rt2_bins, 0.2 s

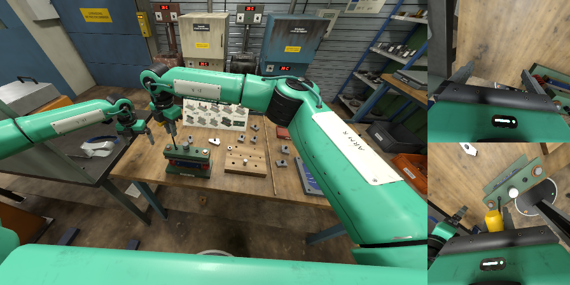R 552 196 238, -1 1 -100, -53 -85 0, 19. L 603 391 115, 0 -1 -100, 7 -100 1, 110. Base. Head 3 46. Camera 137 7 617, 69 3 -72, 5 -100 0

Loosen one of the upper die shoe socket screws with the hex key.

0 128 127 128 128 128 50 229 128 128 128 128 128 128 0 128 128 128 128 128
